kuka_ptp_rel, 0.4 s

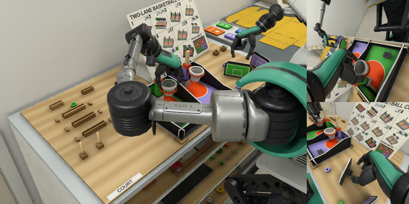R joints 54 93 -60 105 129 -50 -24, 424 -335 93, -21 40 -89, 89 45 0, 27, tips 15 17 124, 15 76 125, 7 44 74, -10 40 66, -21 39 60. L joints 91 44 -83 93 120 -77 -78, 461 77 130, 11 -7 -99, 53 85 0, 34, tips 15 -13 125, 15 -80 125, 6 -44 64, -10 -42 57, -22 -41 52. Torso joints 257. Base. Camera -109 700 707, 57 -54 -62, -69 -72 0

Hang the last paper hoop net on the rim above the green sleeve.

R: GRIP(27.7)
L: PTP_REL {A1 -0.85, A2 -0.07, A3 -0.17, A4 -0.17, A5 -0.54, A6 0.54, A7 -0.52}
L: GRIP(19.1)
